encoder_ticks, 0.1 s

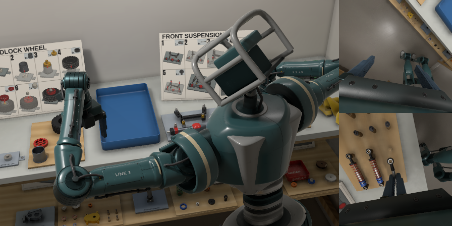R joints 77 94 -91 124 -97 78 -25, 309 -410 61, 0 0 -100, -82 57 0, 6. L joints 127 78 -95 113 111 -115 40, 338 372 308, 0 0 -100, 0 -100 0, 110. Torso joints 405. Base. Camera -733 849 1213, 65 -49 -58, -61 -79 -3
2929,3123,1015,3457,948,2940,1765,6,3494,2931,968,3330,3308,736,2498,110,405,0,0,2048

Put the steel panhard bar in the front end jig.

2946,3018,1051,3443,960,2996,1802,0,3494,2931,968,3330,3308,736,2498,110,405,0,0,2048
